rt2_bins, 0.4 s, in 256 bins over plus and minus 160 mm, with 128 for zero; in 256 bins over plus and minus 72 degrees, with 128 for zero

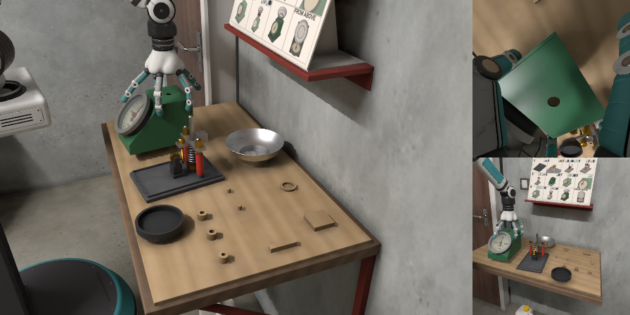R 466 -165 149, -4 0 -100, -6 -100 1, 129, tips 0 -76 147, 111 -36 129, 40 58 147, -40 59 147, -110 -35 131. Base. Camera 55 -1219 604, 45 74 -50, 85 -52 -1

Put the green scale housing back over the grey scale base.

0 127 120 182 128 128 128 71 128 128 128 128 128 128 128 128 128 128 128 128 128 128 128 128 128 128
